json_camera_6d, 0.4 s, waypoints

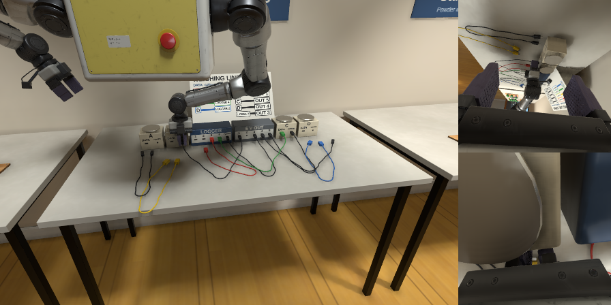R -205 -48 1146, 2 89 46, 99 -9 13, 12. L -572 -219 948, 48 74 47, -15 -46 87, 94. Base. Camera 1270, -2 -88 -47
{"right": {"position": [-0.205, -0.048, 1.146], "rotation": [-0.160, -0.455, 0.876, 0.987, -0.088, 0.135], "gripper": 0.012}, "left": {"position": [-0.572, -0.219, 0.948], "rotation": [-0.865, 0.489, 0.110, -0.150, -0.462, 0.874], "gripper": 0.094}, "base": [0.000, 0.000, 0.000]}

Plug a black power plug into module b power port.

{"right": {"position": [-0.204, -0.047, 1.143], "rotation": [-0.160, -0.459, 0.874, 0.987, -0.088, 0.134], "gripper": 0.027}, "left": {"position": [-0.571, -0.219, 0.948], "rotation": [-0.865, 0.489, 0.110, -0.150, -0.462, 0.874], "gripper": 0.094}, "base": [0.000, 0.000, 0.000]}
